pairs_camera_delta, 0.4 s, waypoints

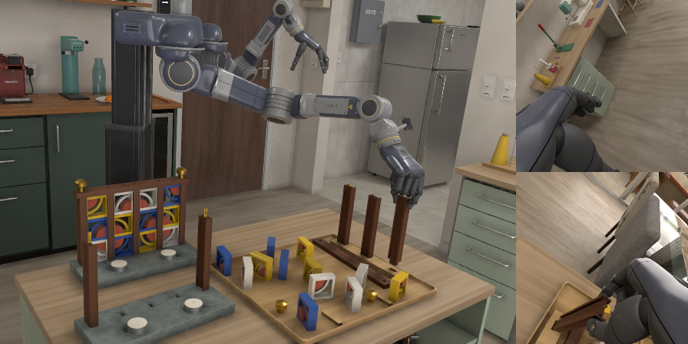R 355 71 1250, -7 96 28, 59 27 -76, 13, tips 15 27 124, 15 65 125, 7 45 63, -10 42 57, -20 38 54. L 188 -383 1905, -8 96 28, -99 -10 6, 96, tips 15 12 123, 21 -106 124, 4 -106 125, -13 -107 122, -28 -104 102. Base. Camera 604, 7 -96 -28

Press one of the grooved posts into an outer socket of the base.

R: position x=-33 y=-53 z=-32 rotation rx=+0.0 ry=-0.1 rz=+0.5 grip=-13 thumb thumb_x=+2 thumb_y=+24 thumb_z=-8 index index_x=+4 index_y=-25 index_z=-9 middle middle_x=+0 middle_y=+0 middle_z=+0 ring ring_x=+0 ring_y=-1 ring_z=+0 little little_x=+1 little_y=+0 little_z=+0 | L: position x=+0 y=+0 z=+0 | base forward=+0 left=+0 turn_left=+0.0
